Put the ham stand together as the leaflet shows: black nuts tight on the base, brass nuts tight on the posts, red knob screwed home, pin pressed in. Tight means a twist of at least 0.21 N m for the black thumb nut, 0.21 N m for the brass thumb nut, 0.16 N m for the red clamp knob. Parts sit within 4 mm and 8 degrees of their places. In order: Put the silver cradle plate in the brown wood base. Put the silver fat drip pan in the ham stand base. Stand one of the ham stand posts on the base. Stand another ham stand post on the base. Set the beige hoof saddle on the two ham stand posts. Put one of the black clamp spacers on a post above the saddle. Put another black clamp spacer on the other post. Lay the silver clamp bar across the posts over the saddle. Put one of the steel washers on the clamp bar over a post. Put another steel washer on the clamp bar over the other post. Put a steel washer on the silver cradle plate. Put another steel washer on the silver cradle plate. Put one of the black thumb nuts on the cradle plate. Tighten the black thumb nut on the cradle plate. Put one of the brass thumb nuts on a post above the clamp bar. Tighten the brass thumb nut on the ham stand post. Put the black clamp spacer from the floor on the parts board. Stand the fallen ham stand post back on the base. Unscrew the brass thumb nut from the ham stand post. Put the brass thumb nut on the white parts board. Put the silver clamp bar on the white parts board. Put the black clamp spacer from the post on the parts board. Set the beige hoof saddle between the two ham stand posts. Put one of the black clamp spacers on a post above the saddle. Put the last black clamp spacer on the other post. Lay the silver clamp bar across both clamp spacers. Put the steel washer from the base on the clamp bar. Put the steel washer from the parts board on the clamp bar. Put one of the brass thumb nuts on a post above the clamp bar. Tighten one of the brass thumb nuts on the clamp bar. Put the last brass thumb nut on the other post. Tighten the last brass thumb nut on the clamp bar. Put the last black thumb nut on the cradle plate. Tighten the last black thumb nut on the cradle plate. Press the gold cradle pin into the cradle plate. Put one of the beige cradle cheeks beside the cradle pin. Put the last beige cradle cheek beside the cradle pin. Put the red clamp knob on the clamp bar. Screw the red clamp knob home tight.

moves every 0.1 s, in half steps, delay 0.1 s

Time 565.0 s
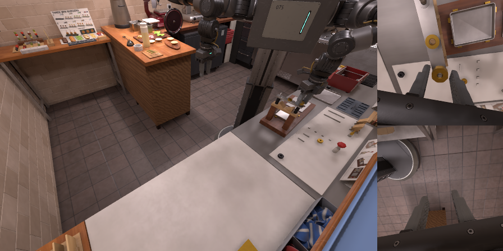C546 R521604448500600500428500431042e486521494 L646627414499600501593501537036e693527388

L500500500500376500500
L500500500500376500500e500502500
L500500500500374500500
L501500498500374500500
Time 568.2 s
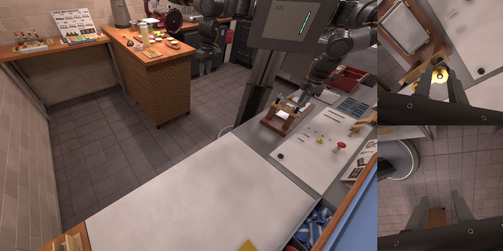C546 R521604448500600500428500431042e486521494 L646628414500600500473500404026e693530388

L499500502500626500500
L499498502500626500500e500494500
L502500501500624500500
L502500501500624500500
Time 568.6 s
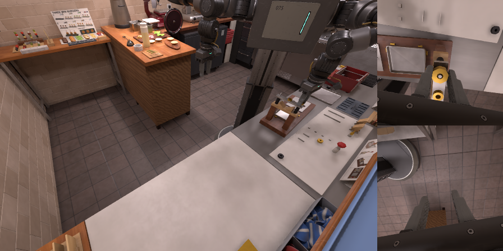C546 R521604448500600500428500431042e486521494 L646628414500600500410500456026e693529388

L502500501500624500500e500494500
L500500500500624500500
L500500500500626500500
L499500502500626500500
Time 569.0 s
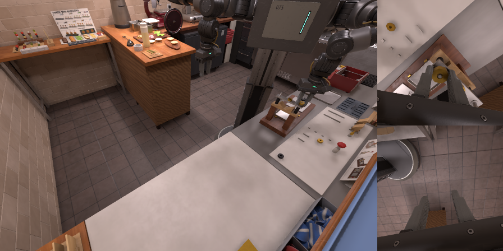C546 R521604448500600500428500431042e486521494 L646628414500600500407500537026e693528388

L501500503500626500500e497494501
L502500501500624500500
L502500501500624500500
L500500500500624500500
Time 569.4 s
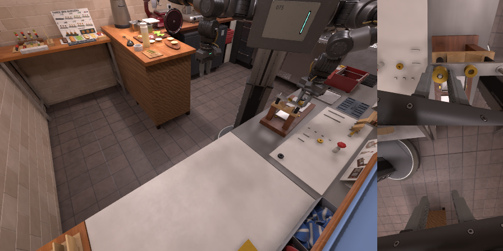C546 R521604448500600500428500431042e486521494 L646628414500600500466500594026e692528388

L500500500500624500500e495494502
L500500500500626500500
L500500500500624500500
L500500500500624500500
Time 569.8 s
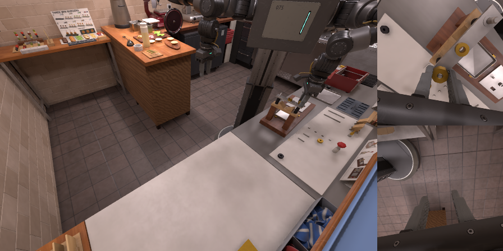C546 R522604448500600500428500431042e486521494 L646628414500600500547500588026e692527388

L500500500500624500500e497494501
L502500501500626500500
L502500501500618500500
L500500500500580500500
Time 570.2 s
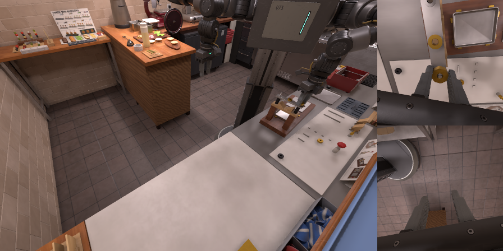C546 R521604448500600500428500431042e486521494 L646628414500600500597500525026e691526389

hold
hold
hold
L500498500500500500515
L500498500500500500510
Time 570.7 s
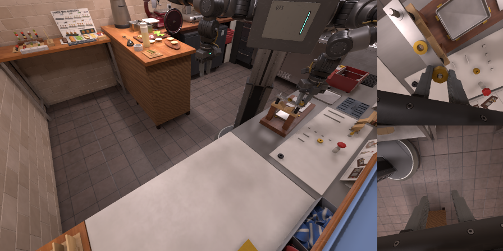C546 R521604448500600500428500431042e486521494 L646628414500600500599500490026e691527389

hold
hold
L502500501500492500500
L502500501500454500500
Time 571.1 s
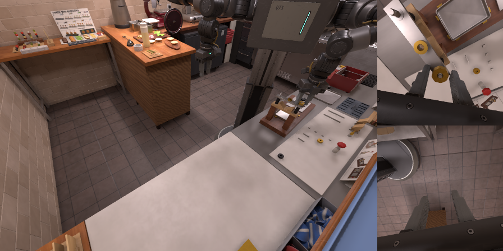C546 R521604448500600500428500431042e486521494 L646628414500600500599500490036e691526389

L500500500500410500500e500500500
L500500500500384500500
L500500500500378500500
L500500500499376502500e503500499
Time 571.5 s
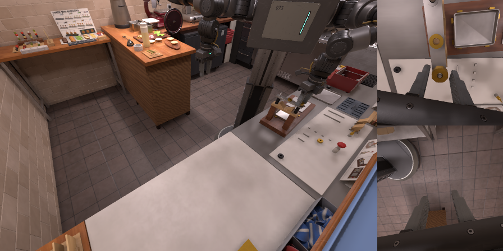C546 R521604448500600500428500431042e486521494 L646628414500600500588500547036e692527389

L502500501500376500500
L502500501500374500500
L500502500500376500500
L500500500500376500500e500502500
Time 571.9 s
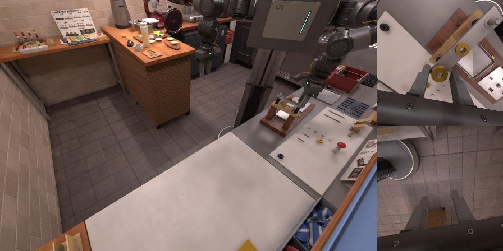C546 R521604448500600500428500431042e486521494 L646628414500600500524500597036e692527388

L500500500500376500500
L499498502500374500500
L499500502500376500500
L500500500500376500500e500498500
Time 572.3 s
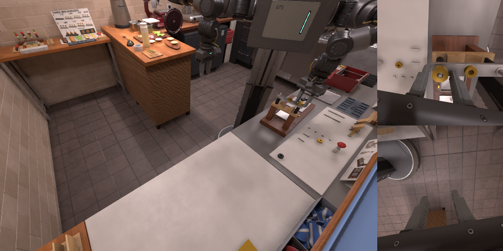C546 R521604448500600500428500431042e486521494 L646628414500600500444500583036e692528388

L501500498500376500500
L500500500500376500500
L499500502500376500500
L502500501500376500500e500500500
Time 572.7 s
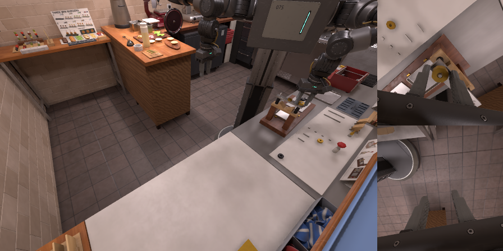C546 R521604448500600500428500431042e486521494 L646628414500600500401500514036e693529388

L502500501500376500500
L500500500500378500500
L500500500500376500500
L500500500500374500500
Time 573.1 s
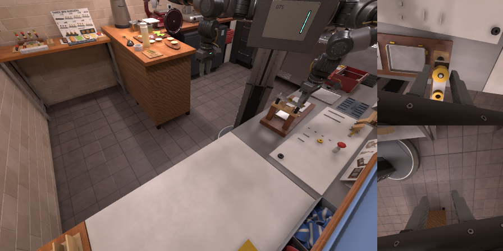C546 R521604448500600500428500431042e486521494 L646628414500600500423499437036e693529388

L500500500500376500500e500500500
L500500500500376500500
L500498500500376500500
L499498502502374501500e504504500
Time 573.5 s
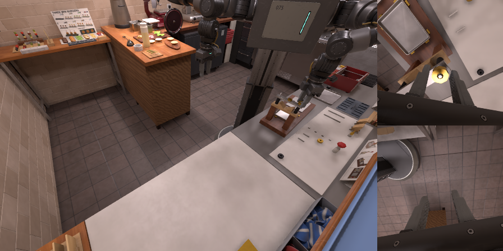C546 R521604448500600500428500431042e486521494 L646628414500600499495499400036e693530388

L502500501502384501463
L502502501500422500500
L500500500500466500500
L500500500
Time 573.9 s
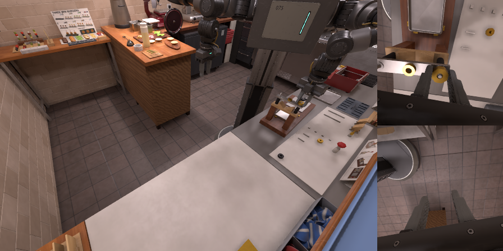C546 R522604448500600500428500431042e486521494 L646628414500600500557500418027e694531388

L500500500500508500500
L500500500500546500500
L500500500500590500500e497494501
L500500500500618500500
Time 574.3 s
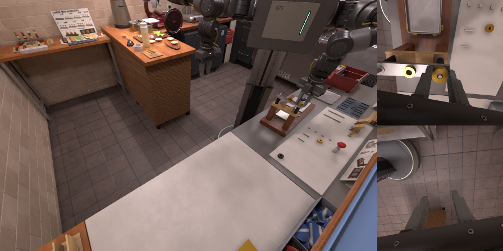C546 R521604448500600500428500431042e486521494 L646628414500600500542500409026e694531388

L499500502500624500500
L499500502500626500500e496494500
L499500502500624500500
L500500500500624500500
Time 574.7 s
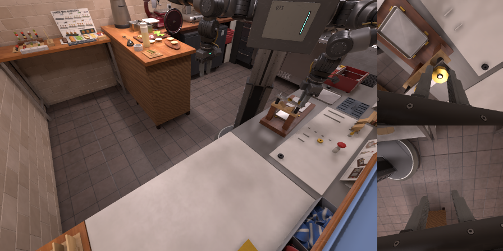C546 R522604448500600500428500431042e486521494 L646628414500600500461500408026e693530388

L499500502500626500500
L499500502500626500500e497494501
L499500502500626500500
L500500500500624500500
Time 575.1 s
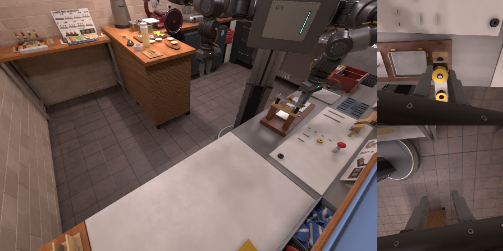C546 R522604448500600500428500431042e486521494 L646628414500600500405500467026e693529388

L502500501500624500500e500496500
L502500501500624500500
L502500501500624500500
L500500500500624500500
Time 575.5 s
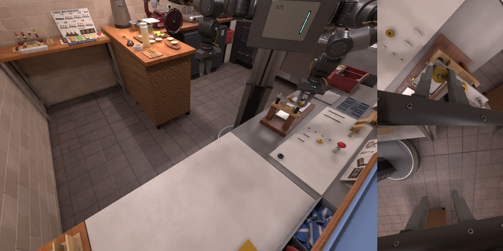C546 R521604448500600500428500431042e486521494 L646628414500600499412500548026e692528388

L500500500500626500500e497492501
L500500500500626500500
L500500500500624500500
L500500500500624500500
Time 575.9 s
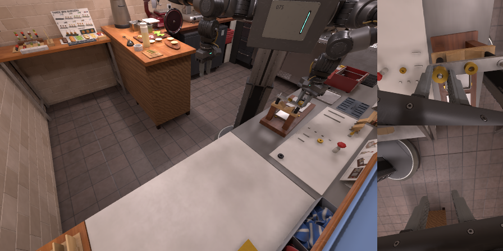C546 R521604448500600500428500431042e486521494 L646628414500600500477500597026e692528388

L502500501500624500500e499496502
L502500501500624500500
L502500501500624500500
L500500500500626500500e497496501
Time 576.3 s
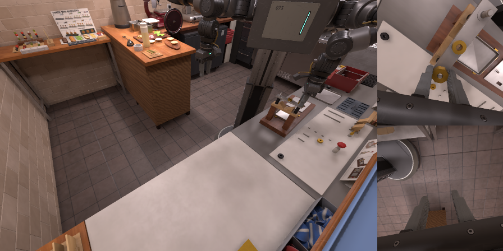C546 R521604448500600500428500431042e486521494 L646628414500600499557501582026e692527388

L500500500500624500500
L500500500500626500500
L500500500500618500500
L500500500500580500500e497494501
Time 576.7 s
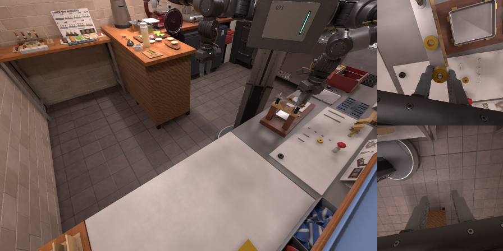C546 R521604448500600500428500431042e486521494 L646628414500600500599500513026e692527388

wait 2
L500500500500500500500
hold
L500500500500500500515
L500500500500500500510
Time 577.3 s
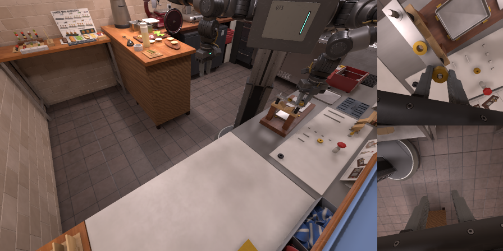C546 R521604448500600500428500431042e486521494 L646628414500600500599500488026e691526389

hold
hold
hold
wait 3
L502500501500476500500
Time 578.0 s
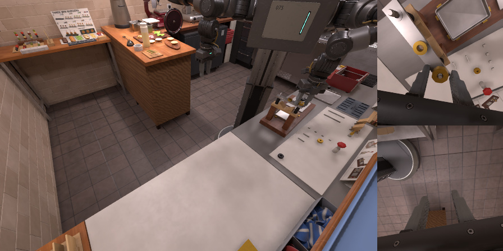C546 R521604448500600500428500431042e486521494 L646628414500600500599500488036e691526389

L502500501500430500500
L500500500500394500500
L500500500500378500500e503502499
L500500500500376500500
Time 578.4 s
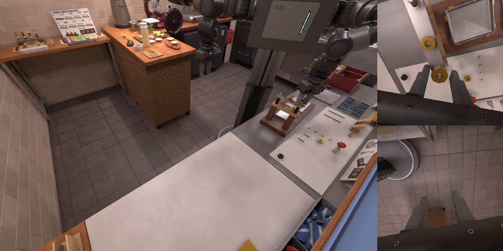C546 R521604448500600500428500431042e486521494 L646628414500600500597500526036e692527388

L500500500500374500500
L500500500499376502500e503500499
L500500500500374500500
L502500501500376500500
